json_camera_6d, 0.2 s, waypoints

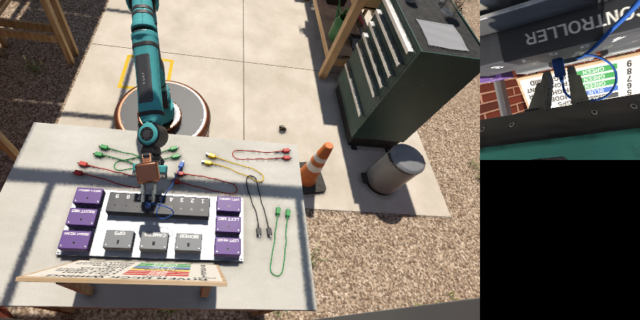R -322 136 1010, -7 100 -3, 99 7 12, 24. Camera 1889, 14 -51 -85
{"arm": {"position": [-0.322, 0.136, 1.010], "rotation": [-0.120, 0.018, 0.993, 0.990, 0.073, 0.118], "gripper": 0.024}}

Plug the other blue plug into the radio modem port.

{"arm": {"position": [-0.315, 0.091, 0.989], "rotation": [-0.105, -0.105, 0.989, 0.990, 0.080, 0.114], "gripper": 0.028}}
